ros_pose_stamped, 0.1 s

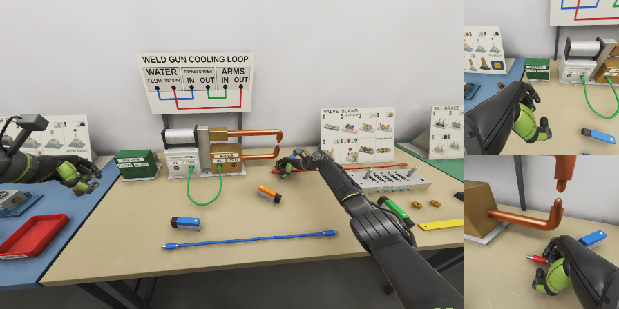R 681 -272 3, -1 55 -84, 100 2 0, 14, tips 18 28 106, 17 71 108, 6 44 74, -10 40 66, -21 38 59. L 439 331 219, 11 -50 -86, -90 -42 13, 19, tips 17 -23 107, 17 -70 108, 6 -43 74, -10 -40 66, -21 -39 59. Base. Head -4 34. Camera 108 -5 519, 83 -6 -56, -7 -100 0
right_pose: {position: {x: 0.6814, y: -0.2722, z: 0.0031}, orientation: {x: -0.672, y: -0.683, z: -0.203, w: 0.203}}
right_gripper: {position: 0.0140}
right_thumb: {thumb_x: 0.0176, thumb_y: 0.0283, thumb_z: 0.1064}
right_index: {index_x: 0.0171, index_y: 0.0710, index_z: 0.1080}
right_middle: {middle_x: 0.0062, middle_y: 0.0436, middle_z: 0.0741}
right_ring: {ring_x: -0.0102, ring_y: 0.0400, ring_z: 0.0658}
right_little: {little_x: -0.0213, little_y: 0.0384, little_z: 0.0589}
left_pose: {position: {x: 0.4394, y: 0.3311, z: 0.2187}, orientation: {x: 0.822, y: -0.503, z: 0.184, w: 0.193}}
left_gripper: {position: 0.0190}
left_thumb: {thumb_x: 0.0167, thumb_y: -0.0228, thumb_z: 0.1067}
left_index: {index_x: 0.0168, index_y: -0.0704, index_z: 0.1075}
left_middle: {middle_x: 0.0062, middle_y: -0.0433, middle_z: 0.0740}
left_ring: {ring_x: -0.0099, ring_y: -0.0402, ring_z: 0.0657}
left_little: {little_x: -0.0211, little_y: -0.0391, little_z: 0.0595}
base: {forward: 0.0000, left: 0.0000, turn_left: 0.000}
head: {pan: -0.070, tilt: 0.593}

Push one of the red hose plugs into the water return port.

right_pose: {position: {x: 0.6793, y: -0.2700, z: -0.0038}, orientation: {x: -0.670, y: -0.682, z: -0.202, w: 0.214}}
right_gripper: {position: 0.0137}
right_thumb: {thumb_x: 0.0178, thumb_y: 0.0282, thumb_z: 0.1064}
right_index: {index_x: 0.0174, index_y: 0.0707, index_z: 0.1082}
right_middle: {middle_x: 0.0062, middle_y: 0.0436, middle_z: 0.0742}
right_ring: {ring_x: -0.0102, ring_y: 0.0401, ring_z: 0.0659}
right_little: {little_x: -0.0213, little_y: 0.0389, little_z: 0.0599}
left_pose: {position: {x: 0.4400, y: 0.3311, z: 0.2187}, orientation: {x: 0.822, y: -0.503, z: 0.184, w: 0.193}}
left_thumb: {thumb_x: 0.0165, thumb_y: -0.0227, thumb_z: 0.1059}
left_index: {index_x: 0.0166, index_y: -0.0703, index_z: 0.1075}
left_middle: {middle_x: 0.0062, middle_y: -0.0436, middle_z: 0.0732}
left_ring: {ring_x: -0.0099, ring_y: -0.0401, ring_z: 0.0654}
left_little: {little_x: -0.0216, little_y: -0.0391, little_z: 0.0594}
base: {forward: 0.0002, left: 0.0000, turn_left: 0.000}
head: {pan: -0.068, tilt: 0.593}
